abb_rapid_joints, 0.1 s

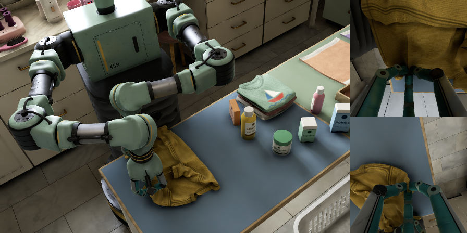R joints 93 23 -92 85 -126 114 -25, 552 -120 887, 0 -6 -100, -66 -75 5, 2, tips 0 -11 144, 8 3 143, -7 3 143. L joints 89 2 -90 103 -126 106 105, 390 -92 860, 1 -6 -100, 79 61 -3, 2, tips 0 10 144, 8 -4 143, -8 -4 143. Torso joints 278. Base. Camera 1124 -199 1704, -68 23 -70, 43 89 -12
T_ROB_R: MoveAbsJ [93.5,23.3,-91.6,84.5,-126.2,113.9,-25.3], vmax, fine, tool0;
T_ROB_R: g_MoveTo 1.7;
T_ROB_R: Set_thumb [0.0,-10.9,143.9];
T_ROB_R: Set_index [7.5,2.9,143.1];
T_ROB_R: Set_middle [-7.0,3.0,142.9];
T_ROB_L: MoveAbsJ [88.9,2.2,-89.6,103.3,-125.9,105.8,105.5], vmax, fine, tool0;
T_ROB_L: g_MoveTo 2.5;
T_ROB_L: Set_thumb [0.0,10.2,143.9];
T_ROB_L: Set_index [7.7,-4.1,142.8];
T_ROB_L: Set_middle [-8.0,-3.8,142.8];
Set_torso [278.5];
Set_base [0.0,0.0,0.0];

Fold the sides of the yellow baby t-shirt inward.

T_ROB_R: MoveAbsJ [96.0,19.1,-93.5,82.7,-126.7,116.6,-24.5], vmax, fine, tool0;
T_ROB_R: g_MoveTo 5.9;
T_ROB_R: Set_thumb [0.0,4.2,134.9];
T_ROB_R: Set_index [-12.5,-7.2,128.9];
T_ROB_R: Set_middle [12.8,-7.0,128.8];
T_ROB_L: MoveAbsJ [88.0,5.5,-87.8,107.3,-126.5,104.4,106.8], vmax, fine, tool0;
T_ROB_L: g_MoveTo 3.8;
T_ROB_L: Set_thumb [0.0,-4.6,135.5];
T_ROB_L: Set_index [-11.1,6.6,129.5];
T_ROB_L: Set_middle [11.1,6.0,129.5];
Set_base [0.0,-0.1,0.0];
